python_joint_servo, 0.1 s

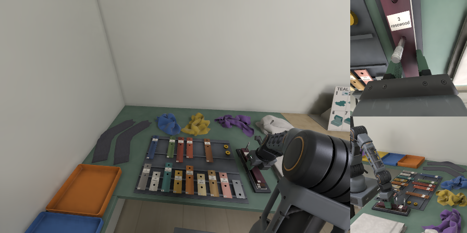R joints 26 18 116 7 39 -37, 447 -172 43, 15 2 -99, 10 -100 0, 35. Torso joints 405. Base. Camera 27 176 628, 80 9 -60, 11 -99 0
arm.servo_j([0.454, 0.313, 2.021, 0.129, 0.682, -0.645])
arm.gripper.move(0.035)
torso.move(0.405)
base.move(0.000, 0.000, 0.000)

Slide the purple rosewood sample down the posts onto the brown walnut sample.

arm.servo_j([0.450, 0.322, 2.021, 0.124, 0.679, -0.638])
arm.gripper.move(0.029)
